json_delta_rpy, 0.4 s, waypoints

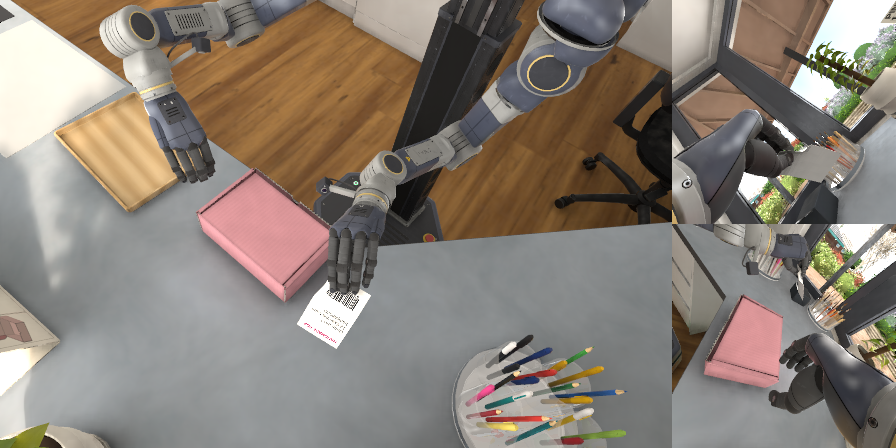R 558 -188 920, 1 9 -100, 23 97 8, 45, tips 15 17 125, 21 77 126, 4 77 126, -13 77 122, -28 79 109. L 580 179 968, 75 50 -44, -54 7 -84, 0, tips 15 -39 124, 21 -50 125, 4 -50 125, -12 -47 121, -27 -49 109. Base. Camera 808 282 1554, -45 -26 -86, -65 75 11

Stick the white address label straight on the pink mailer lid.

{"right": {"position": {"x": 0.0, "y": -0.1, "z": 0.0}, "grip": 0.46, "thumb": {"thumb_x": -0.2, "thumb_y": -0.1, "thumb_z": 0.0}, "index": {"index_x": -0.2, "index_y": 0.3, "index_z": -0.4}, "middle": {"middle_x": 0.0, "middle_y": 0.1, "middle_z": 0.0}, "ring": {"ring_x": -0.2, "ring_y": 0.1, "ring_z": 0.2}}, "left": {"position": {"x": -36.3, "y": -147.3, "z": -8.1}, "rotation": {"roll": 3.1, "pitch": 0.3, "yaw": -5.7}, "thumb": {"thumb_x": 1.0, "thumb_y": -3.7, "thumb_z": -1.0}, "index": {"index_x": -0.3, "index_y": 2.8, "index_z": -1.0}, "middle": {"middle_x": 0.0, "middle_y": 0.2, "middle_z": -0.1}, "ring": {"ring_x": 0.1, "ring_y": 0.2, "ring_z": -0.1}, "little": {"little_x": 0.0, "little_y": -0.2, "little_z": 0.0}}, "base": {"forward": -0.1, "left": 0.1, "turn_left": 0.0}}
